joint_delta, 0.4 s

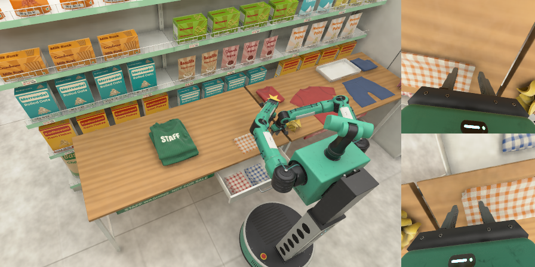R joints 84 38 -107 106 75 -67 72, 545 -146 859, 7 5 -100, -1 100 5, 50. L joints 81 -15 -107 40 97 -79 -125, 656 -144 860, -7 5 -100, 0 -100 -5, 50. Torso joints 674. Base. Camera -305 938 2359, 56 -30 -77, -42 -91 4

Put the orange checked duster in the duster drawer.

R490497497495491506502500 L490497498492494506497500 B500500500
